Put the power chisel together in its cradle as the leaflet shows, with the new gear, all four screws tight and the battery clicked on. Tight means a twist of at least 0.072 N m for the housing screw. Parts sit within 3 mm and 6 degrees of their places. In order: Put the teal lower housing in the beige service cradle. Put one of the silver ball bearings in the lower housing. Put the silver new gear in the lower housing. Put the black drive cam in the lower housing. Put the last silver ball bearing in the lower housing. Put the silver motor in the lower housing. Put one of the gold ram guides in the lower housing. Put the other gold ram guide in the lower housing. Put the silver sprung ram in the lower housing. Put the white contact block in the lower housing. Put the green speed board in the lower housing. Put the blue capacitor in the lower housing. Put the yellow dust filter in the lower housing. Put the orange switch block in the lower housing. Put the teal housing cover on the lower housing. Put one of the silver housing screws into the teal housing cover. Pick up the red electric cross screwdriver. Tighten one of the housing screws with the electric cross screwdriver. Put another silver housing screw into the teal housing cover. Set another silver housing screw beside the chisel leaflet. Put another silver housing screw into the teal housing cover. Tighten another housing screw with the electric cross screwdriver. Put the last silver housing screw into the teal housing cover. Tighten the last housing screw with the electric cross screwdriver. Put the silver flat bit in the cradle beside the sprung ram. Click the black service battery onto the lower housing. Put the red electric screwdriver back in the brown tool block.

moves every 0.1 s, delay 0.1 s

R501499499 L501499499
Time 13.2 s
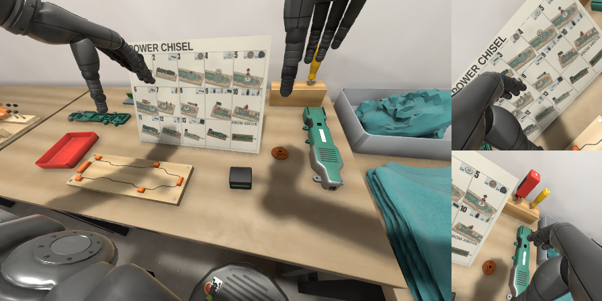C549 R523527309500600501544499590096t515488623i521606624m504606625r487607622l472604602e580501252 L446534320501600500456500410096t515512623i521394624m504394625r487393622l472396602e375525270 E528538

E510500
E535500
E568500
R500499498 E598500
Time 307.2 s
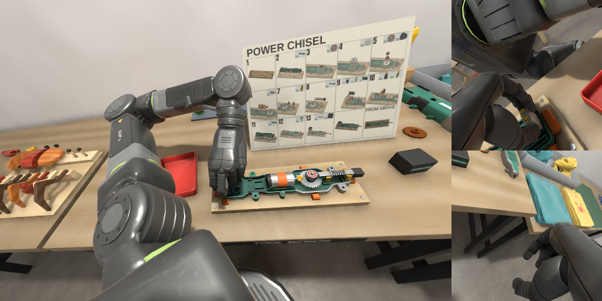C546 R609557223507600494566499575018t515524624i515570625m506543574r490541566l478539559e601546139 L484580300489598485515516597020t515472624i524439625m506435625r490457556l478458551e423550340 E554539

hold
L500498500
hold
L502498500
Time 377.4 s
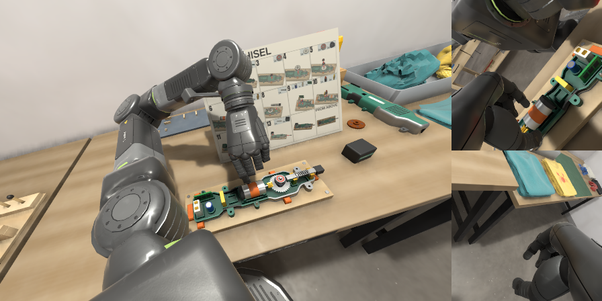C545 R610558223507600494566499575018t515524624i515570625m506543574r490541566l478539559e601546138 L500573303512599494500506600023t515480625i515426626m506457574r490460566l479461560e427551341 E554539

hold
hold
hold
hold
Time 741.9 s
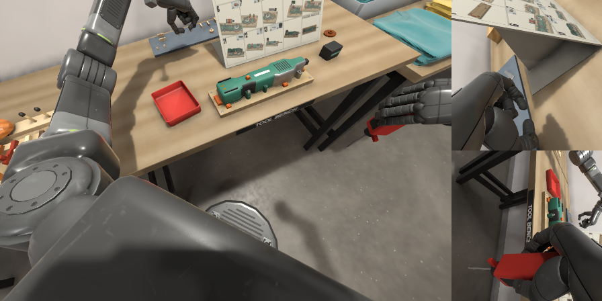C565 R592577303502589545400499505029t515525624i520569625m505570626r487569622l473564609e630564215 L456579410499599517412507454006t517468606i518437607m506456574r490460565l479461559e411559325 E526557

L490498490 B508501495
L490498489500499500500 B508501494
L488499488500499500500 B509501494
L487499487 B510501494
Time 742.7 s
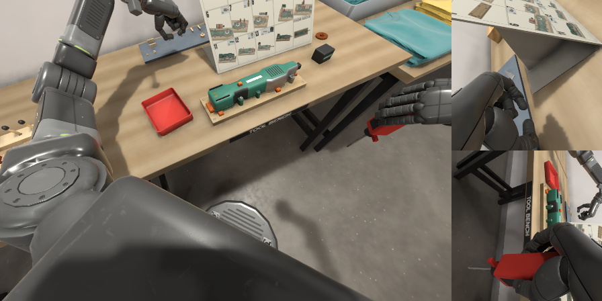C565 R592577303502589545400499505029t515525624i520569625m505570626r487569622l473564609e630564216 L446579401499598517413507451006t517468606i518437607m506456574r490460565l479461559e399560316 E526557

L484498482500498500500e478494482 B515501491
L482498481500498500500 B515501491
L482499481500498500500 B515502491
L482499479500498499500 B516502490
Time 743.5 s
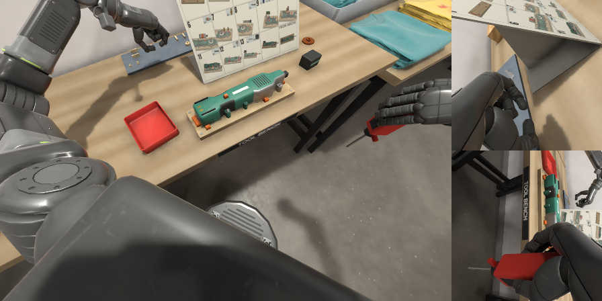C565 R592577303502589545400499505029t515525624i520569625m505570626r487569622l473564609e630564215 L431579384498598517417508445006t517468606i518437607m506456574r490460565l479461559e380551297 E526557

L480498477499498500500 B517502489
L481498476500498500500 B518501489
L482499476500498500500 B518501489
L483499477500498500500 B517502489
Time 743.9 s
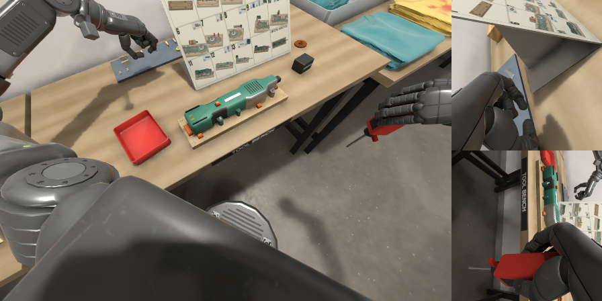C565 R592577303502589545400500505029t515525624i520569625m505570626r487569622l473564609e631564216 L424579376497599517418507443006t517468606i518437607m506456574r490460565l479461559e375539286 E526557

L482498477500497500500 B517502489
L481498477 B517502490
L482498476500498500500 B517502490
L484499477500498500500 B517501490
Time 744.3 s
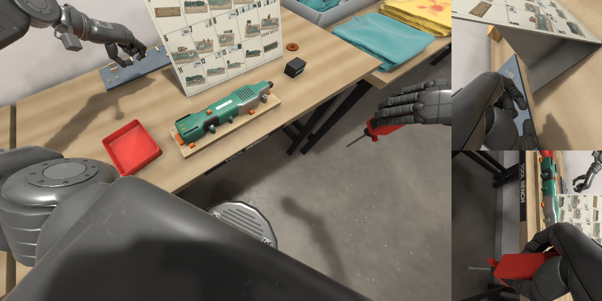C564 R592577303502589545400499505029t515525624i520569625m505570626r487569622l473564609e630564216 L417579366497599517420507440006t517468606i518437607m506456574r490460565l479461559e372529274 E526557

L484499478500498500500 B517501490
L485499478500498500500 B516501490
Rt500536486m500487495r501497500 L485499479499498500500 B515502490
L486499479499498500500 B515502491
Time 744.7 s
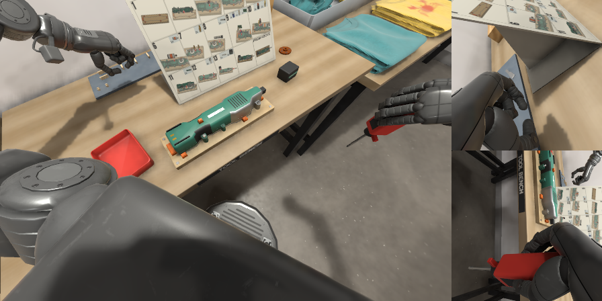C565 R592577303502589545400499505029t514525624i520569625m505570626r487569622l473564609e630564216 L410579357496599517422507438006t517468606i518437607m506456574r490460565l479461559e371524263 E526557

L486498479500498500500 B515502491
L487499481500498500500 B514501492
L488499482 B513501492
L489499483500499500500 B512501492
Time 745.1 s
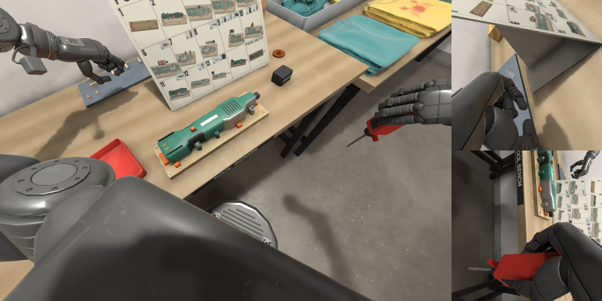C565 R592577303502589545400500505029t514525624i520568625m505570626r488570622l473564609e630564216 L404579349496599516424507436006t517468606i518437607m506456574r490460565l479461559e371522253 E526557

L490499483500498500500 B511501493
L490499485 B510501494
L492498486 B510501494
Rt502536486r500496499 L493499487499499500500 B509501494
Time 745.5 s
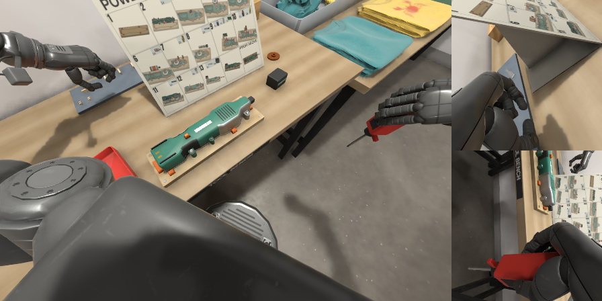C564 R592577303502589545400499505029t514524624i520568625m505570626r488570622l473564609e630564216 L400579343495599517425508434006t517468606i518437607m506456574r490460565l479461559e372522246 E526557

L493499489 B508501495
L494499490500499500500 B507501496
L495499491 B506500496
L496499492500499500500 B505500497
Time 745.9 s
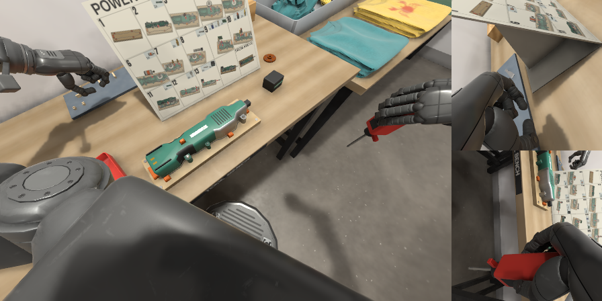C565 R592577303502589545400500505029t514524624i520568625m505570625r488569622l473564609e630564216 L397579338495599516426508433006t517468606i518437607m506456574r490460565l479461559e372522241 E526557

L497499494 B504500498
L498499496 B503501498
L499499498
hold
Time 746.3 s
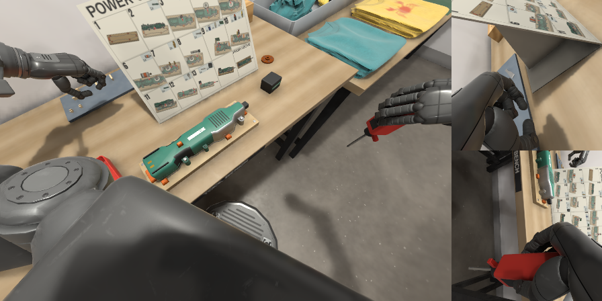C564 R592577303502589545400499505029t514524624i520568625m505570625r488569622l473564609e630564216 L396579336495599516427507433006t517468606i518437607m506456574r490460565l479461559e372522239 E526557

L500499499
hold
hold
Rt503536486
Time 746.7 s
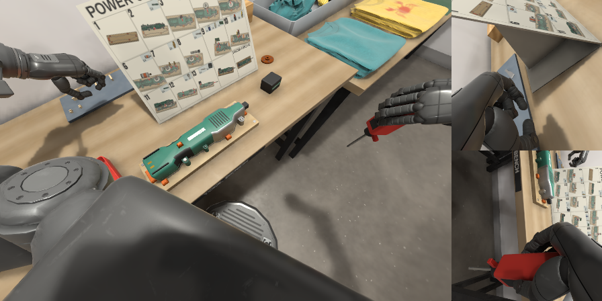C564 R592577303502589545400500505029t514524624i520568625m505570625r488569622l473564609e630564216 L396579336495599516427507433006t517468606i518437607m506456574r490460565l479461559e372522239 E526557

hold
hold
L495499511
L489498522
L484500533
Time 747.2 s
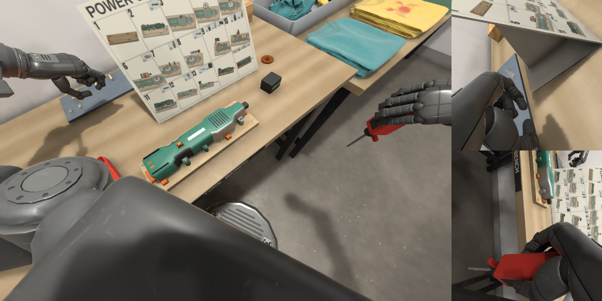C564 R592577303502589545400500505029t514524624i520568625m505570625r488569622l473564609e630564216 L394579341495599516427507433006t517468606i518437607m506456574r490460565l479461559e371524243 E526557

L481502539
L486503545500501500500
L493504549
L501506549
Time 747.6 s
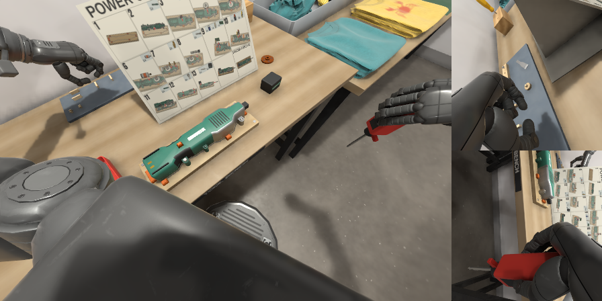C564 R592577303502589545400500505029t514524624i520568625m505570625r488569622l473564609e630564216 L388580356496599516426508433006t517468606i518437607m506456574r490460565l479461559e370530261 E526557

L504507548
L507506545
L510505543
L519507540
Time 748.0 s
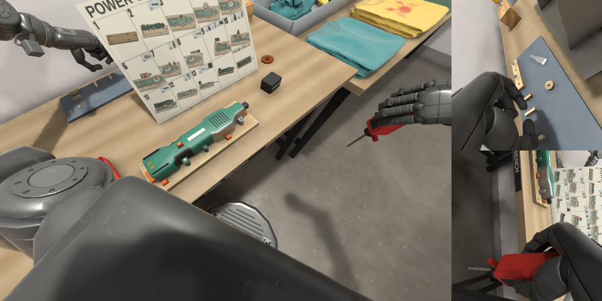C565 R592577303502589545400500505029t514524624i520568625m505570625r488569622l473564609e630564215 L389583375496599515426507433006t517468606i518437607m506456574r490460565l479461559e372539280 E526557

L527509537
L531508535
L532507535
L534510536
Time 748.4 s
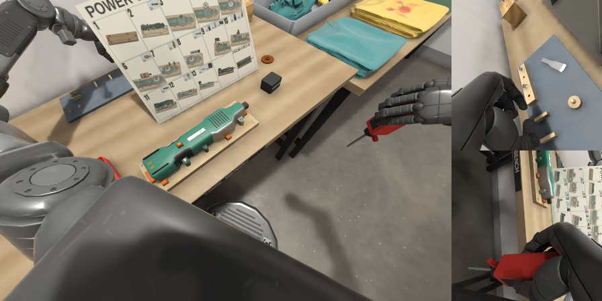C565 R592577303502589545400500505029t514524624i520568625m505570625r488569622l473564609e630564215 L399587391496599515426507433006t517468606i518437607m506456574r490460565l479461559e380550296 E526557

L533512533
L525512524
L516510514
L507505505
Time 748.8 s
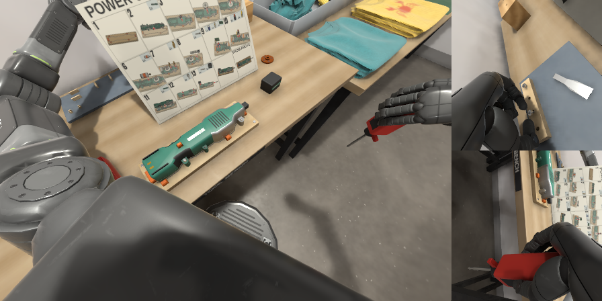C565 R592577303502589545400500505029t514524624i520568625m505570625r488569622l473564609e630564215 L411594404496599515426507433006t517468606i518437607m506456574r490460565l479461559e388557307 E526557

hold
hold
hold
Rt504536486 L498498499
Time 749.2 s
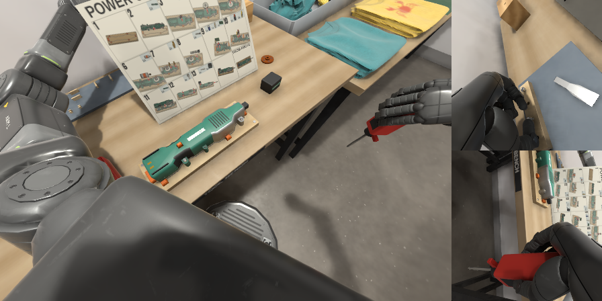C565 R592577303502589545400500505029t514524624i520568625m505570625r488569622l473564609e630564215 L412594405496599516426507433006t517468606i518437607m506456574r490460565l479461559e389557307 E526557

L496498500
L496498500
hold
L500500499
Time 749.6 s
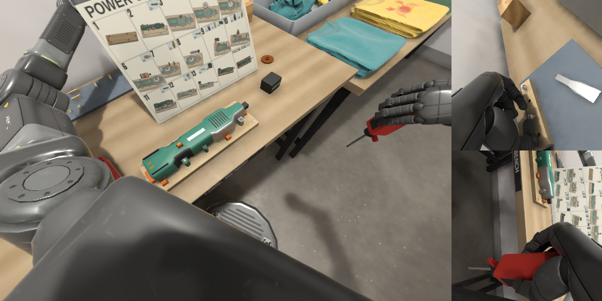C565 R592577303502589545400500505029t515524624i520569625m505569625r488569622l473564609e630564215 L411594405496599516426507433006t517468606i518437607m506456574r490460565l479461559e389557307 E526557

L500502499
L500503498
L500502498
L500500498
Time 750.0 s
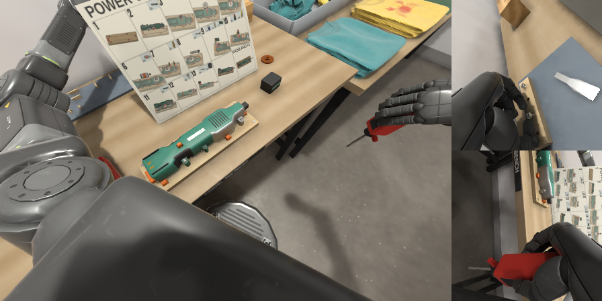C565 R592577303502589545400500505029t515524624i520569625m505569625r488569622l473564609e630564215 L410596405495599516426507433006t517468606i518437607m506456574r490460565l479461559e389557307 E526557

hold
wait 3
L501499499
L502500500
L502501500
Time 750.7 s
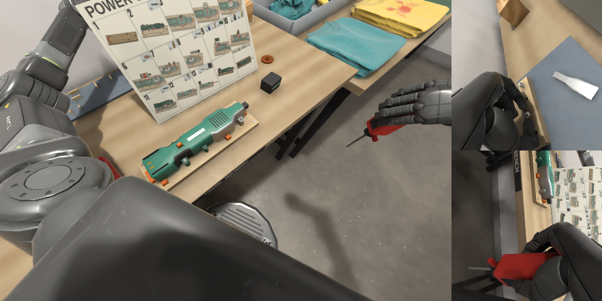C565 R592577303502589545400500505029t515524624i520569625m505569625r488569622l473564609e630564215 L411596405496599516426507433006t517468606i518437607m506456574r490460565l479461559e389557307 E526557

L501501499
L500501499
L500502499
hold
